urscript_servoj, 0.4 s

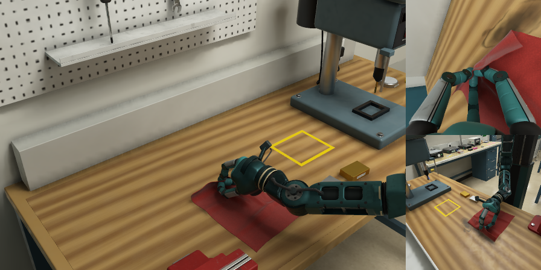R joints -32 -6 80 -121 -32 -56, 511 147 32, 79 6 -61, -61 -5 -79, 0, tips 0 -5 153, 8 4 152, -8 5 151. Torso joints 811. Camera -172 742 760, 66 -51 -54, -62 -79 -1
servoj([-0.5585, -0.1004, 1.3973, -2.1127, -0.5646, -0.9722])
rq_move(255)
set_thumb([0.000, -0.005, 0.153])
set_index([0.008, 0.004, 0.152])
set_middle([-0.008, 0.005, 0.151])
set_torso([0.811])

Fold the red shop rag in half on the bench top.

servoj([-0.5815, -0.1438, 1.4397, -2.1139, -0.5879, -0.9650])
rq_move(176)
set_thumb([0.000, 0.028, 0.127])
set_index([-0.028, -0.016, 0.116])
set_middle([0.028, -0.016, 0.115])
